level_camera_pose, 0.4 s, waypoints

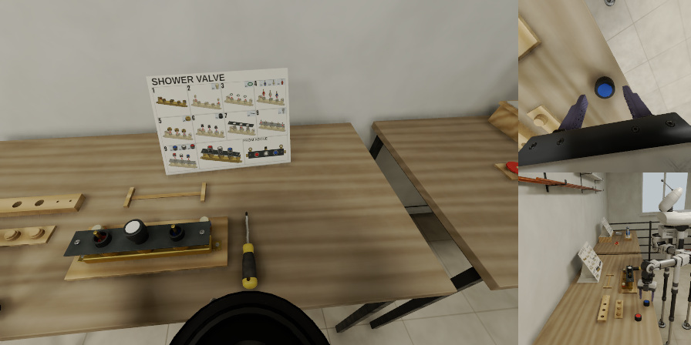R -570 496 105, 0 100 0, -22 0 -98, 64. Base. Head -6 47. Camera 549, 0 73 68, 100 0 0
R357624276500600500478500402064 B500500500 E500500

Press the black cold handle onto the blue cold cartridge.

R358628276500600500478500402055
